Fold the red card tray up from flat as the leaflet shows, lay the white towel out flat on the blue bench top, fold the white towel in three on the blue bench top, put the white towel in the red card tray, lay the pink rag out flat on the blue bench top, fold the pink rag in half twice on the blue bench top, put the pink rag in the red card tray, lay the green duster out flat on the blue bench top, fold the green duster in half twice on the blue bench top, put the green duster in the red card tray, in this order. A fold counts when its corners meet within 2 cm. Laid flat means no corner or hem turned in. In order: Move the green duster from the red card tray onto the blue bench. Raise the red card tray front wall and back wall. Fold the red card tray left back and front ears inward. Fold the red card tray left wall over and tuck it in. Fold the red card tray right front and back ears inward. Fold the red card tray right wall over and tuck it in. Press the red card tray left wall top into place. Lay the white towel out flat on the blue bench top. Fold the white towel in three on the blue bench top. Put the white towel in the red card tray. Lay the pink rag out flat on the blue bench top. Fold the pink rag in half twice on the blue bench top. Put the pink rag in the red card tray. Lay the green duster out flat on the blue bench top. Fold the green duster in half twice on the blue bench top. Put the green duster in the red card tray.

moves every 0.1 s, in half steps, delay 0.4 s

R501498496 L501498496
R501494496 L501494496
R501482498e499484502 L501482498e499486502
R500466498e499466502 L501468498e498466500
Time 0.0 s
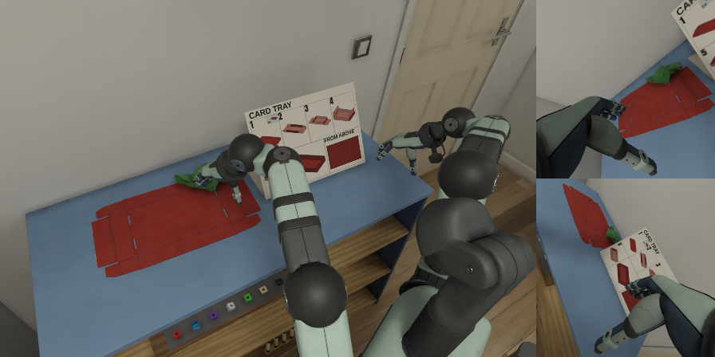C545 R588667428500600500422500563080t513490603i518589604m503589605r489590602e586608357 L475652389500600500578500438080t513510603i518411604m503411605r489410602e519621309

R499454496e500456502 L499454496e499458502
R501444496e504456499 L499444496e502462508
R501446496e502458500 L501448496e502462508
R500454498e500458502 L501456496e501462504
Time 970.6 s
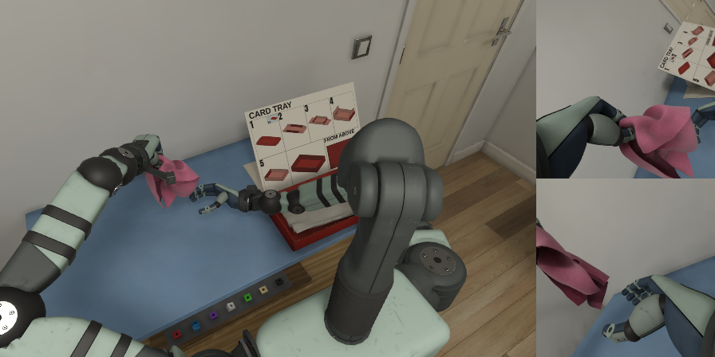C545 R452686409415504448448500586054t512506604i517573605m503573605r489574602e569657406 L437642402500593537500537407000t512468606i517456606m503458606r489462602e420612294

hold
hold
hold
R489496497498494500500t500501500i500499500m500499500r500499500
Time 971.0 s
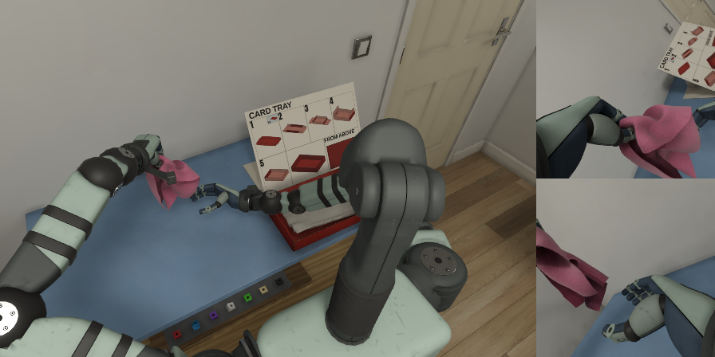C545 R452686409414504448448500586054t512506604i517573605m503573605r489574602e569657406 L437642402500593537500537407000t512468606i517456606m503458606r489462602e420612294

R474494496498486500500m500498500r500498500
R467494494500482500500t500504500i500498500m500499500
R468494496502484500500t501510500i500495500m500498500r500498500
R470494495500484500500t500501500i500499500m500499500
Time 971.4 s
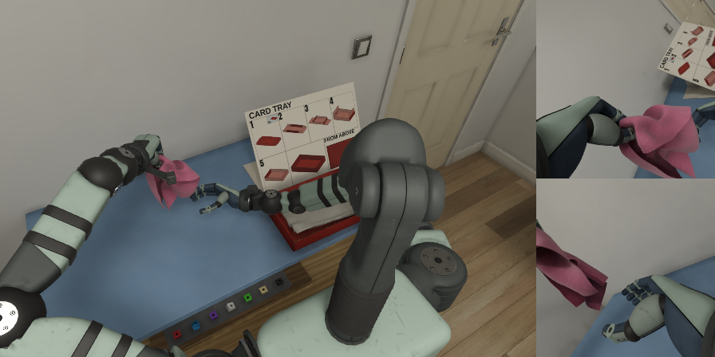C545 R452686409415503447447501585054t512506604i517573605m503573605r489573602e568657406 L437642402500593537500537407000t512468606i517456606m503458606r489462602e420612294

R472494495500484500500t500499500i500499500
R477494491i500501500m500499500
R481494488
R483492488500500502500
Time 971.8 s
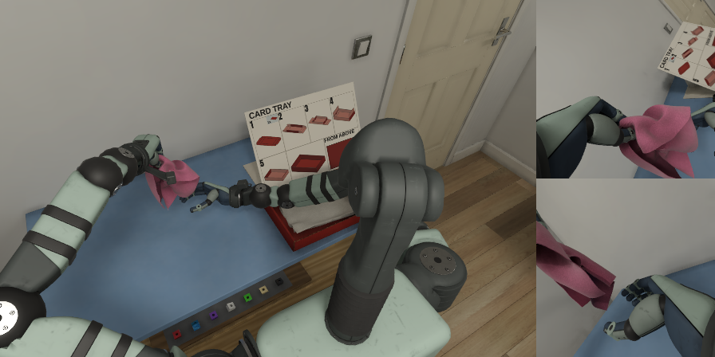C545 R444686408423503436436501577045t513512604i517569605m503571605r489571602e560658404 L437642402500593537500537407000t512468606i517456606m503458606r489462602e420612294

R484492487
R484492487
R487494489
R494496493
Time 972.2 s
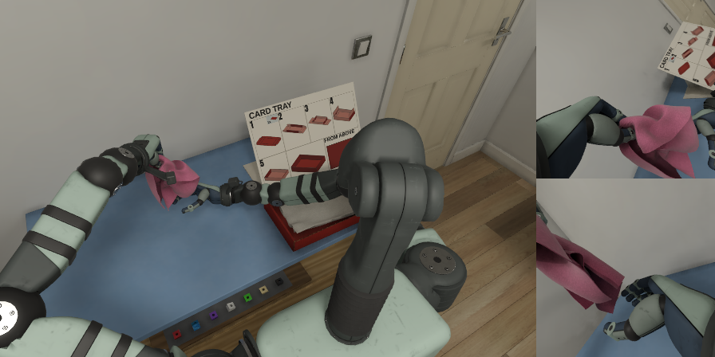C545 R439684406426503433433500574049t513509604i517570605m503570605r489571602e554659403 L437642402500593537500537407000t512468606i517456606m503458606r489462602e420612294

hold
hold
hold
hold
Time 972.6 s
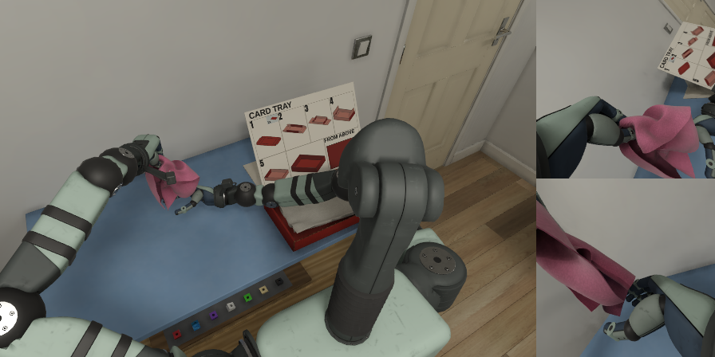C545 R436684404426503433433500574049t513509604i517570605m503570605r489571602e552659402 L437642402500593537500537407000t512468606i517456606m503458606r489462602e420612294

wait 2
R501496498t500502500i500499500m500499500r500499500
R503494495t500505500i500495500m500495500r500495500
R502494493
R501494496t500505500i500494500m500494500r500494500
R501494496t500504500i500495500m500495500r500495500
Rt500504500i500495500m500495500r500495500
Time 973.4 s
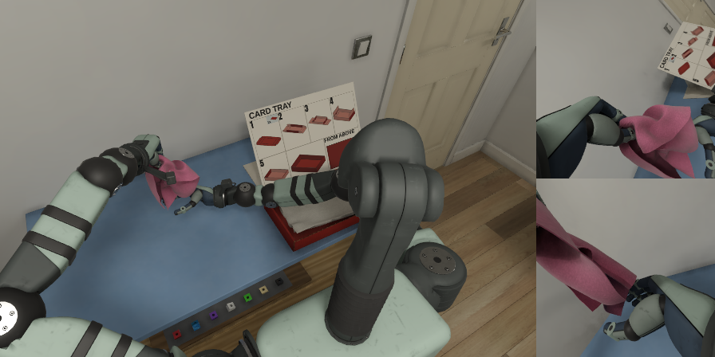C545 R436683404426503433433500574048t513509604i517570605m503570605r489571602e552659402 L437642402500593537500537407000t512468606i517456606m503458606r489462602e420612294

Rt500504500i500495500m500495500r500495500
Rt500504500i500495500m500495500r500495500
Rt500504500i500495500m500495500r500495500
Rt500504500r500496500
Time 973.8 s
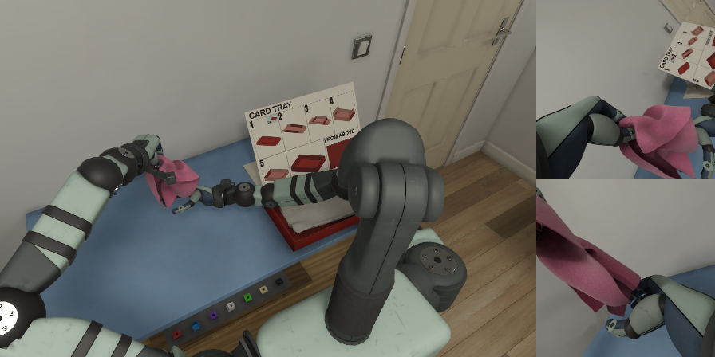C545 R436683403426503433433500574035t513515604i517563605m503563605r489564602e552658402 L437642402500593537500537407000t512468606i517456606m503458606r489462602e420612294

Rt500504500
Ri500498500r500497500
Rt500509498i500494499m500497499r500494500
Rt500502500i500498500m500498500r500498500
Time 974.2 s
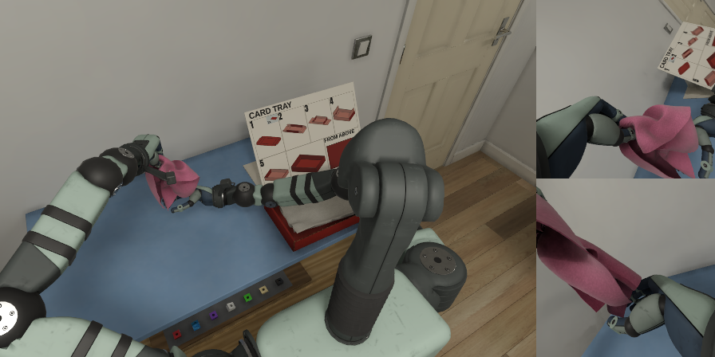C545 R436683403426503433433500574025t513519604i517557605m503557605r489558602e552658402 L437642402500593537500537407000t512468606i517456606m503458606r489462602e420612294

Rm500500501r500498500
Rt500503499i500498499m500499500r500497500
Rt500499500i500499500m500499500r501500500
Rt500501500r500499500
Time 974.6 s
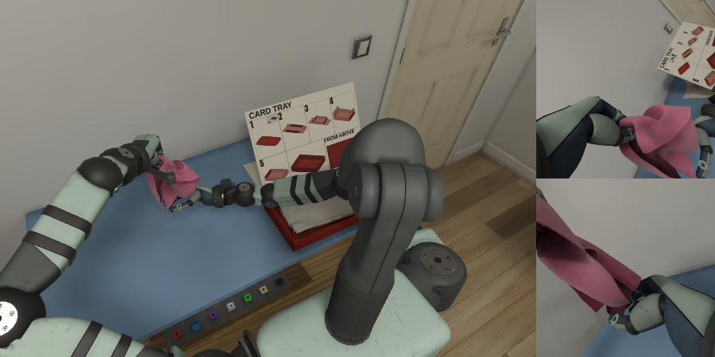C545 R436683403426503433433500574016t513525604i517553605m503555605r489553602e552658402 L437642402500593537500537407000t512468606i517456606m503458606r489462602e420612294

Rt500506498i500497499m500498499r500497500
Rt501515495i500492497m500496498
Rt500500501i500501500m500499500r500502500
Rt500499501i500501501r500500499
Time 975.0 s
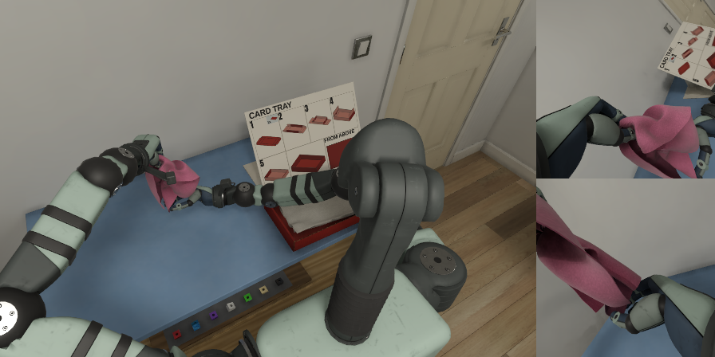C545 R436683403426503433433500574014t513526604i517552605m503554605r490552602e552658402 L437642402500593537500537407000t512468606i517456606m503458606r489462602e420612294

Rt500503500i500498500m500499500r500498500
Rt502514494i500490497m500495498r500496500
Rt499497502i500501501m500500501r500499500
Rt499494502m500502501
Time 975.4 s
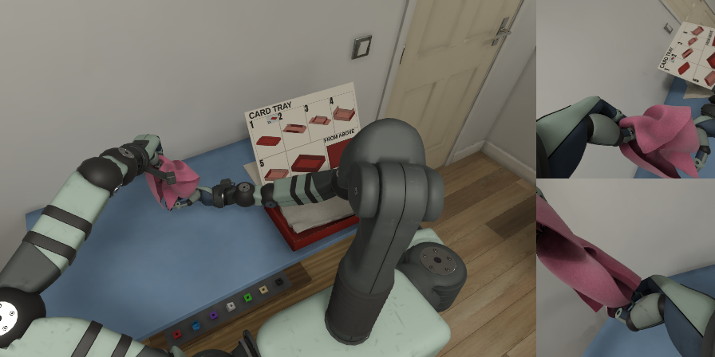C545 R436683403426503433433500574007t513531603i517550604m503552605r489551602e552658402 L437642402500593537500537407000t512468606i517456606m503458606r489462602e420612294

Rt500501500i500499500m500500501r500498500
Rt502513495i500492497m500496498r500497500
Rt502516494i500491496m500495498
Rt499496502i500501501m500499501r500501500
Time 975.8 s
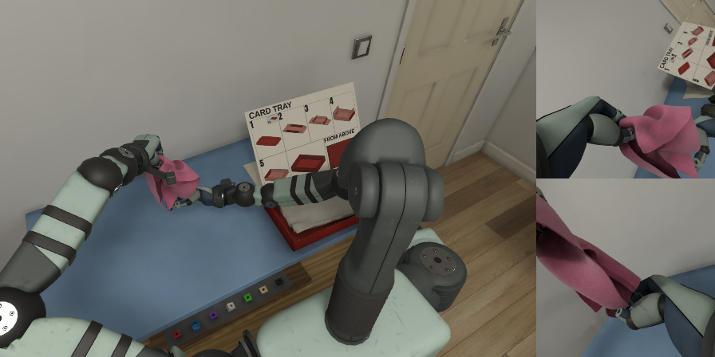C545 R436683403426503433433500574005t513532604i518548605m503551605r489548602e552658402 L437642402500593537500537407000t512468606i517456606m503458606r489462602e420612294

Rt499493502i500503501m500498501r500499500
Rm500497501r500495500
Rm500495500r500495500
Ri500501500m500495500r500495500
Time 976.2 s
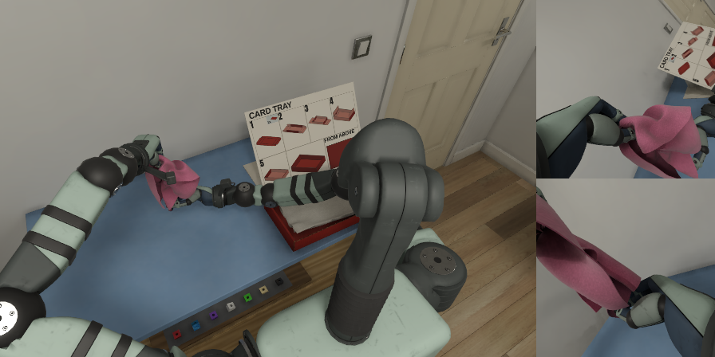C545 R436683403426503433433500574000t513537602i518547604m503549604r489546602e552658402 L437642402500593537500537407000t512468606i517456606m503458606r489462602e420612294

Rm500495500r500496500
Rm500495500
Rm500495500
Rt501507498i499496499m500499499r500501500
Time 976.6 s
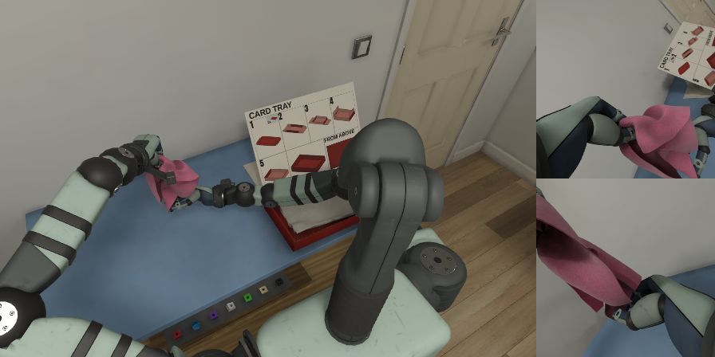C545 R436683403426503433433500574004t512530604i518549605m503544605r489541602e552658402 L437642402500593537500537407000t512468606i517456606m503458606r489462602e420612294

Rt502515495i499492497m500498497
Rt502520492i499489496m501496496
Rt502517493m501495497
hold
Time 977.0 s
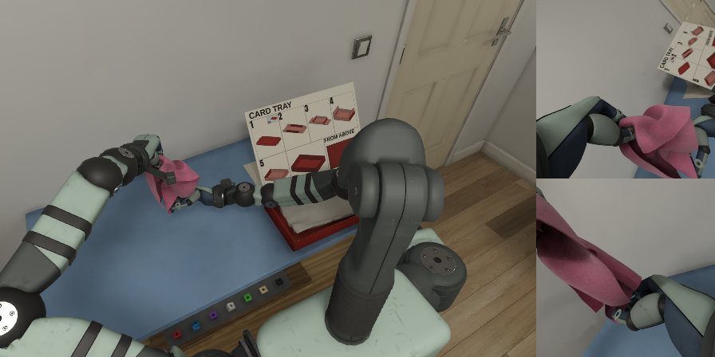C545 R436683403426503433433500574001t512530604i518549605m503540606r489539602e552658402 L437642402500593537500537407000t512468606i517456606m503458606r489462602e420612294

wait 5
R520482507508500492500
R537466515516502483500
R546458519520504481500
R548462517520502481500
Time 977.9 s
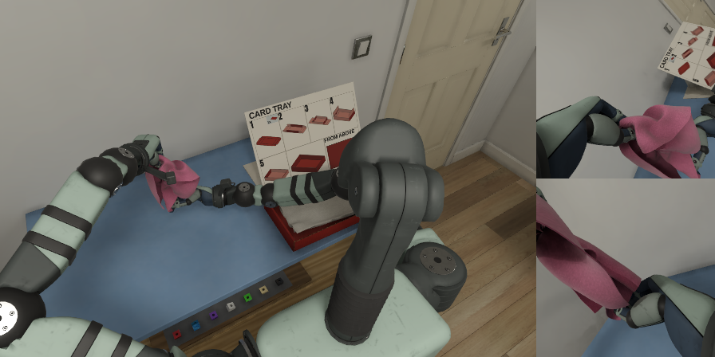C545 R436683403426503433433500574000t514536603i517546604m504541605r489540602e552658402 L437642402500593537500537407000t512468606i517456606m503458606r489462602e420612294

R546462519520502481500
R544462518520502481500
R543462516520502483500
R543462516520502483500
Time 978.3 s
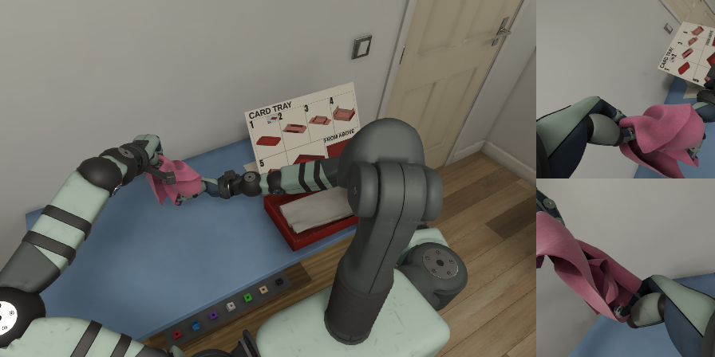C545 R443677407426519436434499576000t514536603i517546604m504541605r489540602e561642405 L437642402500593537500537407000t512468606i517456606m503458606r489462602e420612294

R541462515522502480500
R536462514522502480500m500495497e523448484
R530464511518502483500 L501496498498500500500t503482493i500511496m501503497r500497500
R526464512518504483500 L501496498496498499500t502489497i500506498m501502499r500496500
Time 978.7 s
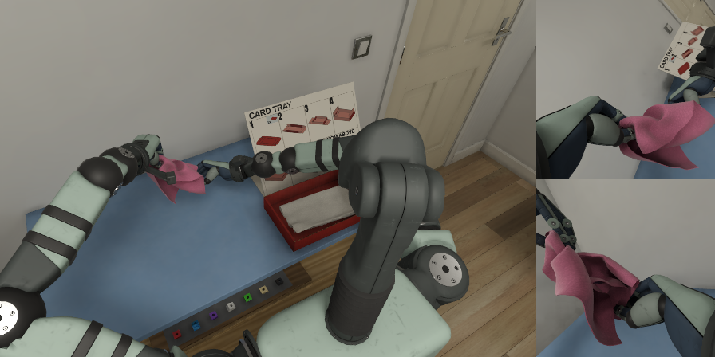C545 R452669411429539442436497576000t514536602i517546604m504541605r489540602e569627403 L437642402500593537500537407000t512468606i517456606m503458606r489462602e420612294

R521464511518506483500 L501496498494498500500t501499499i500496500m501496499r500493500
R517462508518506483500 L501494498494498500500t501497499i498500499m500500499r500497500
R515462509518504483500 L499496496494498500500t501500499i499496499m500497499r500495500
R514462507519504485500 L499496496494498501500t501497499i500498499m500501500r500499500
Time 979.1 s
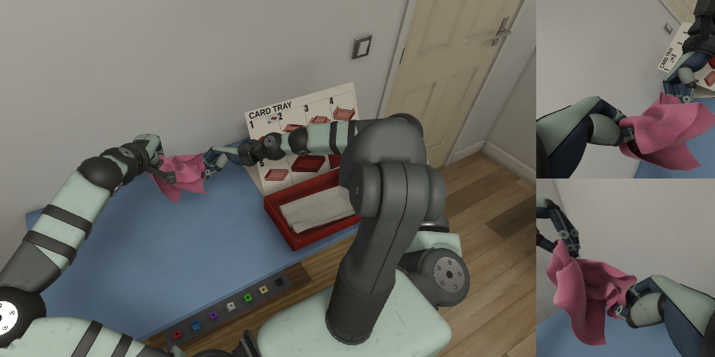C545 R460662415434557450437494577000t514536602i517546604m503541604r489540602e574616399 L437642402500593536500536407000t512467605i519457606m503457606r489461602e421611294

R516462504519504485500 L500496498494498501500t501501498i500493498m500497500r500496500
R517462504519506485500 L502496500494498500500t501500499i500497498m500499500r500498500
R516462504519506485500 L500496498494498500500t501504499i500495498m500496500r500495500
R511462503517504485500 L495496497494498500500t500507500i500495500m500493500r500493500
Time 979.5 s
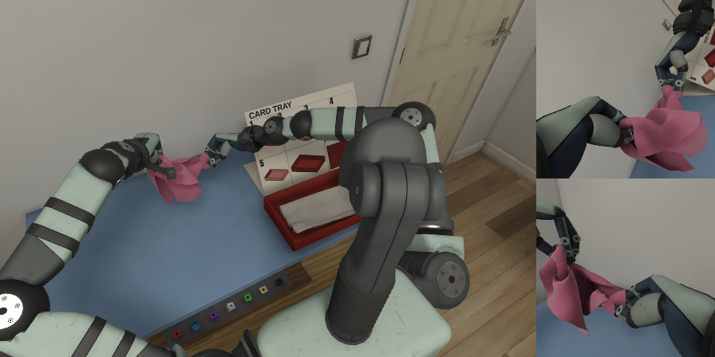C545 R463655418441571462439491578000t514536602i517546604m503541604r489540602e573606393 L437641402500595532502532405000t512468605i517455606m503454605r489455602e422609296

R507464502515504486500 L491496496494498491500t500510500i500492501m500490500r500491500
R502468501514504488500 L487496497496496483500t500512501i500491502m500489500r500490500
R499468502512504489500 L484498496497494480500t500512501i500490501m500489500r500490500
R497470503512504489500 L483498496497494480500t500512500i500489500m500489500r500489500
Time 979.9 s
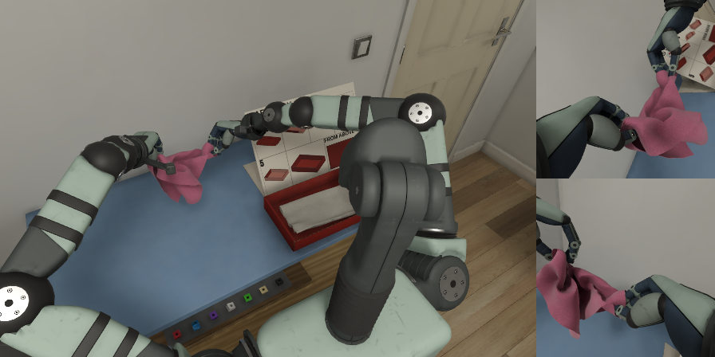C545 R466647420448582475440487579000t514536602i517546604m503540604r489540602e572597385 L436641401499596527503527404005t513469604i518450603m503452605r489451602e424607297

R497470503512506491500 L482498494497494480500t500512500i500489500m500488500r500488500
R498468500512506491500 L484500494497494480500t500512500i500489500m500488500r500488500
R500470500512504491500 L484500494497494480500m500492500r500491500
R498472500512504491500 L483498496495494481500
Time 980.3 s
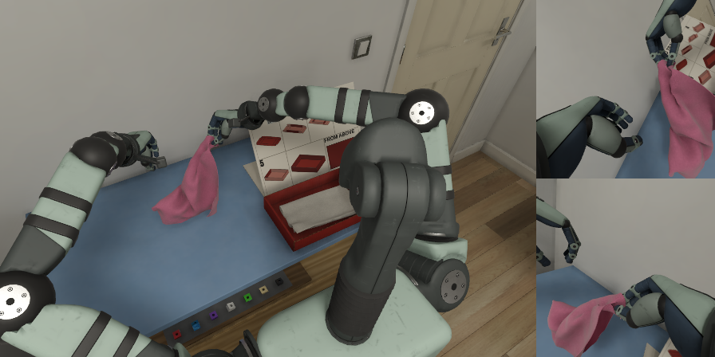C545 R467640421456588484442485580000t514536602i517546604m503540604r489540602e568592379 L433641401510597524510523403030t513482605i518439605m503439605r489439602e423609297

R498474500512504489500 L485500498495494481500i500498500
R498476500512504491500 L489506497497494480500
R498480500509504494500 L493514496500492477500
R500486500 L495522495505488472500
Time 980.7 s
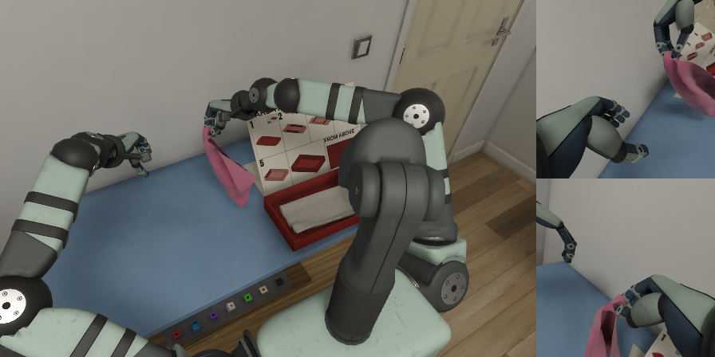C545 R466634422462592494443481580000t514536602i517546604m503540604r489540602e563589373 L429641400524594522517518403055t513495605i518427605m503426605r489426602e421611297

R501490498500500500500 L499528496507488471500
R501494498 L503532495507488471500
R502496500 L507532496505488472500
R500498500 L507534496505488470500
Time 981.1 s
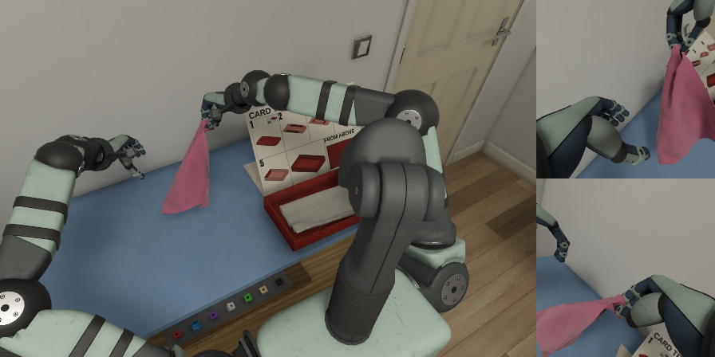C545 R465630423468595502444479580000t514536602i517546604m503540604r489540602e559587369 L427643400539589523525514404057t513496605i518426605m503426605r489425602e418616296

R500496500 L505534497507488471500
R500496498 L503530495507486471500
L503530495505486472500
R501496498 L503532497505488472500
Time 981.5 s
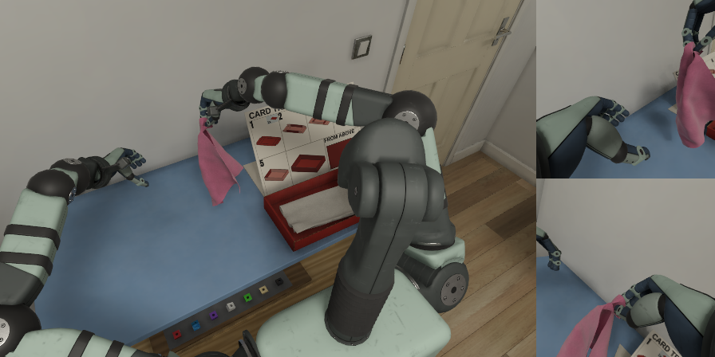C545 R464629422468595501444480580000t514536602i517546604m503540604r489540602e558587369 L427650399555578531537511408057t513496605i518426605m503426605r489425602e413625291

R500496498 L503532497507488471500
R498498499 L503530495507488471500
R500498498 L503518497504492483500
hold
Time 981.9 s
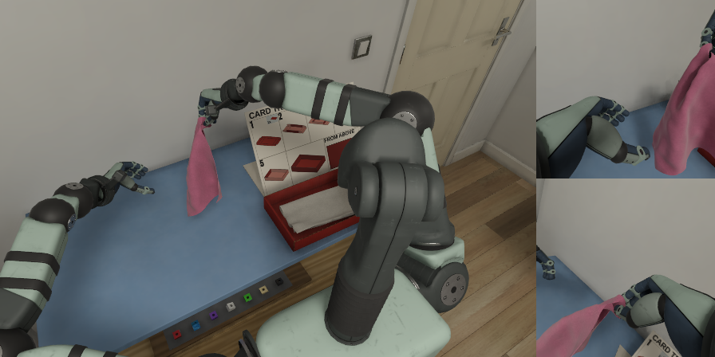C545 R463628422468595501444480580000t514536602i517546604m503540604r489540602e558588369 L428657399567563540548505412057t513496605i518426605m503426605r489425602e411633286

L504500499
hold
hold
hold
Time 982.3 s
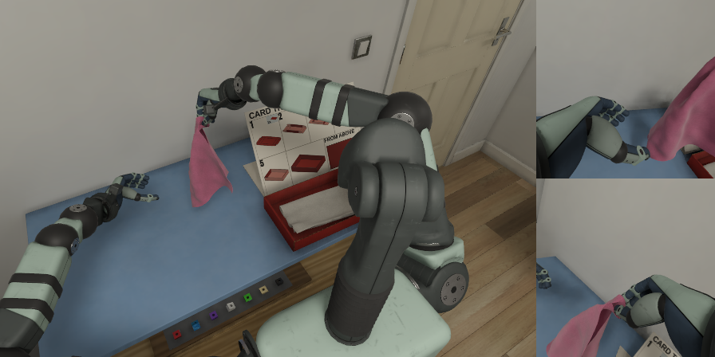C545 R462628422468595501444480580000t514536602i517546604m503540604r489540602e557588369 L428661399573550547555500416057t513496605i518426605m503426605r489425602e410638284

hold
hold
hold
hold
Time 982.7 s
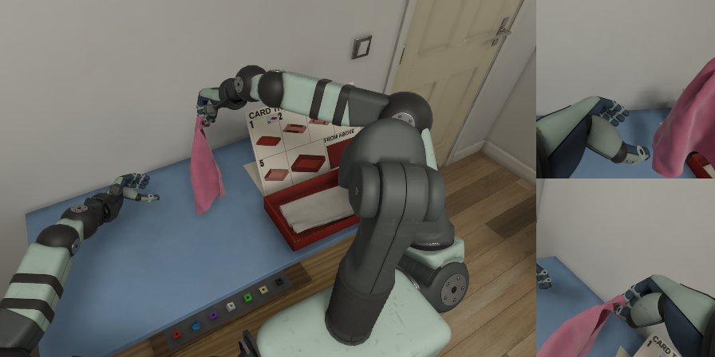C545 R463628422467595501444480580000t514536602i517546604m503540604r489540602e557588369 L428662399573550547555500416057t513496605i518426605m503426605r489425602e410638284

hold
hold
hold
hold
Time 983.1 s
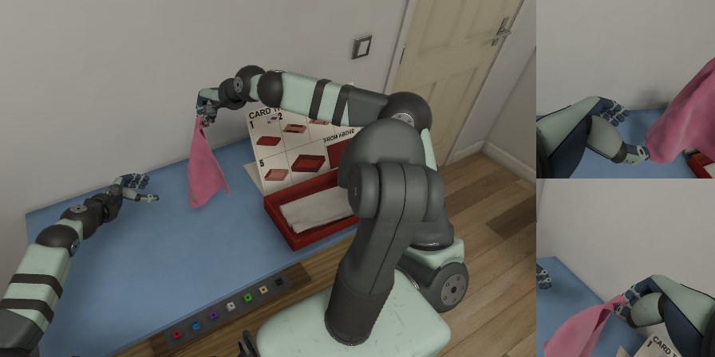C545 R463628422468595501444480580000t514536602i517546604m503540604r489540602e557588369 L428662399573550547555500416057t513496605i518426605m503426605r489425602e410638284

hold
hold
hold
hold
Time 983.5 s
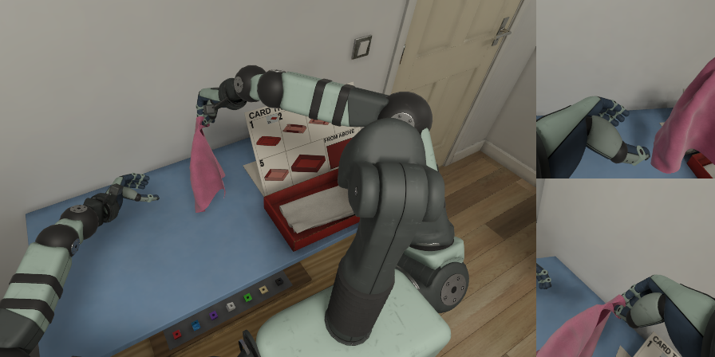C545 R463628422468595501444480580000t514536602i517546604m503540604r489540602e557588369 L428662399573550547555500416057t513496605i518426605m503426605r489425602e410638284

hold
hold
hold
hold
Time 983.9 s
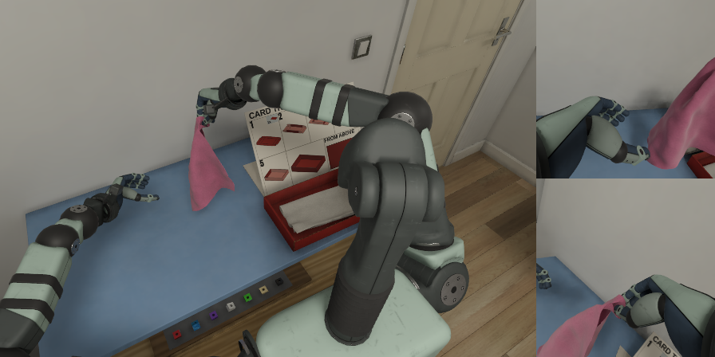C545 R463628422468595501444480580000t514536602i517546604m503540604r489540602e557588369 L428662399573550547555500416057t513496605i518426605m503426605r489425602e410638284

hold
hold
hold
hold
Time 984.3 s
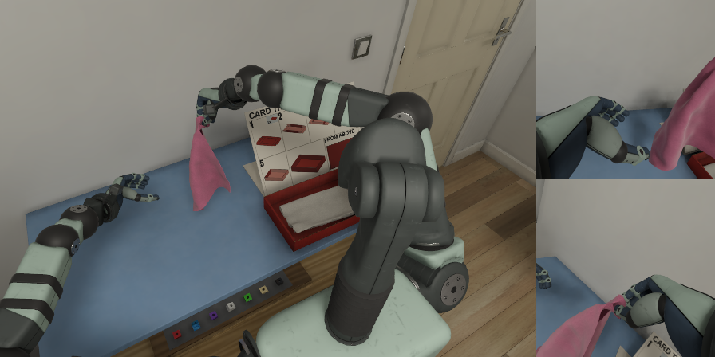C545 R463628422468595501444480580000t514536602i517546604m503540604r489540602e557588369 L428662399573550547555500416057t513496605i518426605m503426605r489425602e410638284

hold
hold
hold
hold
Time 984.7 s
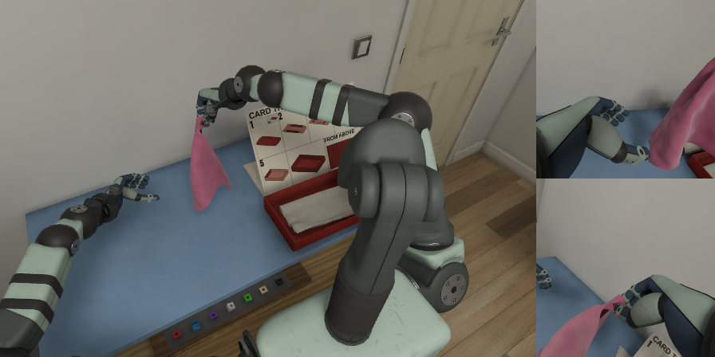C545 R463628422468595501444480580000t514536602i517546604m503540604r489540602e557588369 L428662399573550547555500416057t513496605i518426605m503426605r489425602e410638284

hold
hold
hold
hold
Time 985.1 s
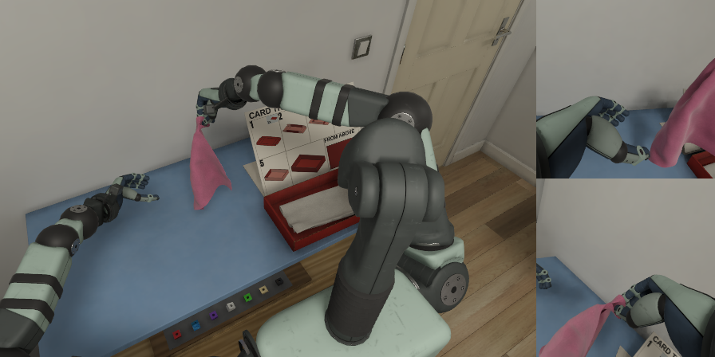C545 R463628422468595501444480580000t514536602i517546604m503540604r489540602e557588369 L428662399573550547555500416057t513496605i518426605m503426605r489425602e410638284

hold
hold
hold
hold
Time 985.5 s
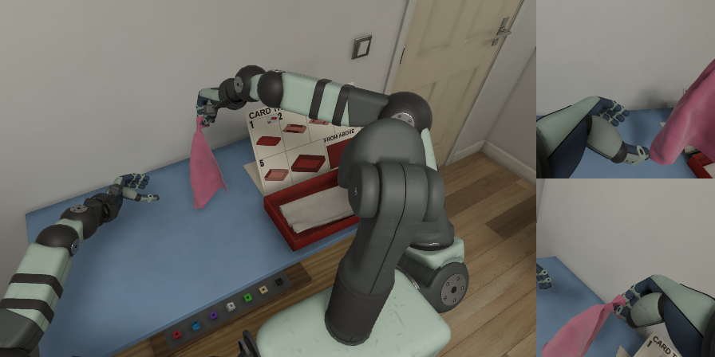C545 R463628422468595501444480580000t514536602i517546604m503540604r489540602e557588369 L428662399573550547555500416057t513496605i518426605m503426605r489425602e410638284

hold
hold
hold
hold
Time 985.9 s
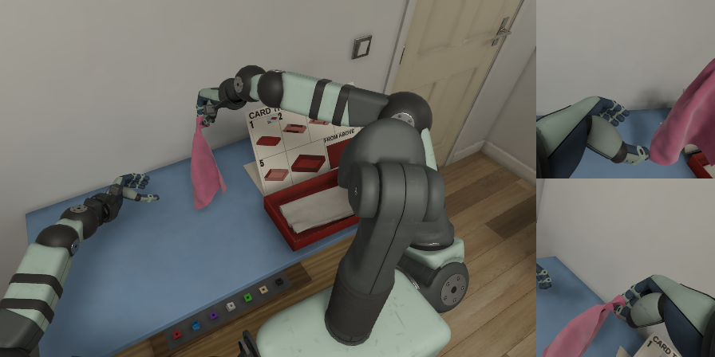C545 R463628422468595501444480580000t514536602i517546604m503540604r489540602e557588369 L428662399573550547555500416057t513496605i518426605m503426605r489425602e410638284

hold
hold
hold
hold
